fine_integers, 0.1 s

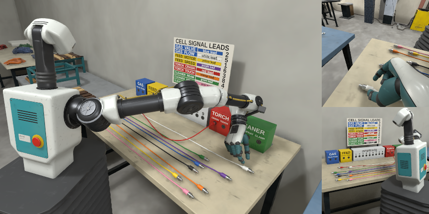R 242 -726 50, -26 -43 -87, -86 50 1, 13, tips 15 27 124, 15 67 125, 7 43 74, -10 40 66, -21 39 59. Base. Camera -508 -605 587, 87 27 -42, 30 -95 1
24229,-72596,4989,13314,-23066,3462,1288,1525,2715,12405,1529,6695,12504,664,4311,7410,-1008,3987,6578,-2115,3944,5915,0,0,0

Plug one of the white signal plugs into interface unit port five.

23911,-72967,2943,13310,-23063,3480,1240,1541,2725,12405,1521,6745,12498,657,4264,7345,-1013,3977,6571,-2170,3954,5868,3,-2,-2
